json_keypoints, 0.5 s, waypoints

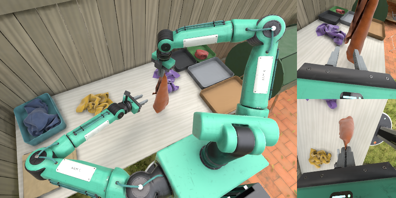R 512 -69 427, 0 0 -100, -94 -34 0, 2. L 518 35 243, 26 -89 -39, -96 -28 0, 37. Base. Camera 47 252 1067, 47 -25 -85, -44 -90 2
{"right": {"points": [512.2, -68.9, 546.9, 522.4, -65.1, 426.9, 501.7, -72.6, 426.9]}, "left": {"points": [487.4, 141.0, 289.5, 491.2, 26.7, 243.3, 545.8, 42.7, 243.2]}, "base": [0.0, 0.0, 0.000]}

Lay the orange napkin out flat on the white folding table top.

{"right": {"points": [512.6, -69.4, 546.7, 522.4, -65.7, 426.7, 502.4, -72.9, 426.8]}, "left": {"points": [501.0, 92.5, 262.8, 510.8, -22.7, 221.4, 560.2, -6.8, 221.2]}, "base": [-0.1, 0.1, 0.000]}
